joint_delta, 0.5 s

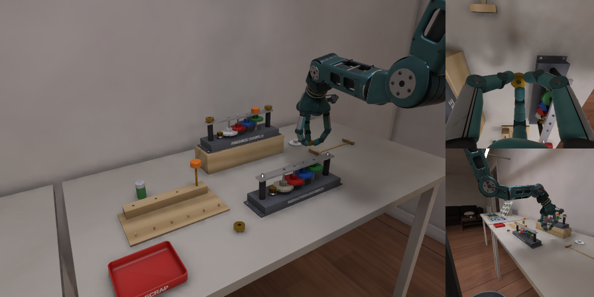R joints 6 10 85 -14 -58 -158, 499 -68 903, 0 0 -100, -91 42 0, 19, tips 0 -19 151, 14 8 150, -15 9 150. Torso joints 840. Base. Camera -151 546 1257, 83 -39 -40, -44 -90 -3

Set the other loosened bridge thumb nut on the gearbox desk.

R501530337471632545513t500536474i462475463m538475463 B500500500
